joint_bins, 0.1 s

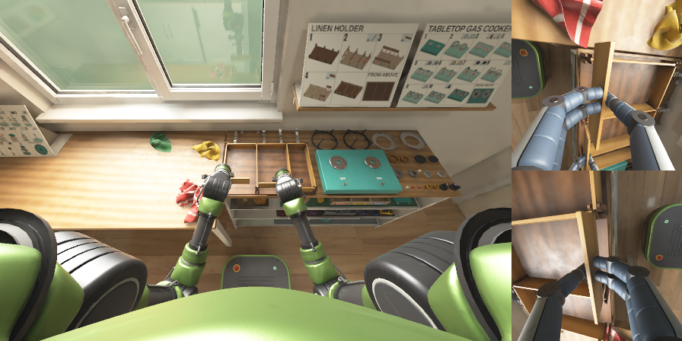R joints -20 -12 120 -20 -57 -157, 484 -117 885, 25 0 -97, -97 -1 -25, 1, tips 0 -15 147, 12 3 143, -12 3 143. L joints -19 -12 128 -19 -61 -160, 481 131 940, 30 1 -95, 95 0 30, 0, tips 0 15 148, 12 0 139, -12 0 139. Torso joints 648. Base. Head 0 58. Camera 101 0 1639, 53 0 -85, 0 -100 0

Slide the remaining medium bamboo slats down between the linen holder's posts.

128 128 127 128 129 128 0 128 128 128 128 128 128 128 128 128 128 128 128 128 128 128 0 128 128 128 128 128 128 128 128 128 128 128 128 128 128 128
